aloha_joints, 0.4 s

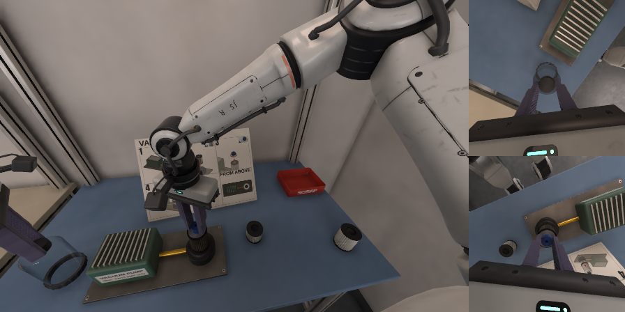R joints 129 8 -128 101 -51 59 109, 412 -33 140, 0 -1 -100, 66 75 0, 27. L joints 123 49 -127 93 -69 79 150, 491 313 155, 0 0 -100, -90 -43 0, 39. Torso joints 354. Base. Camera 153 -34 522, 77 -32 -56, -39 -92 0
[2.150, 0.856, -2.224, 1.617, -1.204, 1.374, 2.615, 0.31, 2.259, 0.139, -2.240, 1.761, -0.892, 1.026, 1.909, 0.21, 0.354, 0.000, 0.000, 0.000]

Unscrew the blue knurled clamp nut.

[2.151, 0.857, -2.224, 1.619, -1.204, 1.374, 2.616, 0.00, 2.134, 0.226, -2.086, 1.759, -1.050, 1.157, 1.097, 0.00, 0.354, 0.000, 0.000, 0.000]
